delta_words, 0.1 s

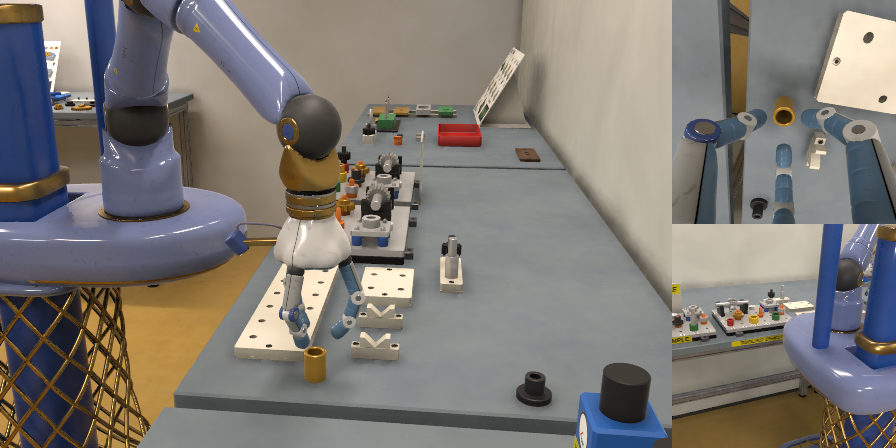R -30 391 817, 1 100 0, 47 0 88, 40, tips 0 -28 146, 24 14 147, -24 14 147. Base. Camera 446, 0 30 95, 100 1 0

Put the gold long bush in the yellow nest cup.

R down 5 open 1t500500500i500500500m500500500 B500500500
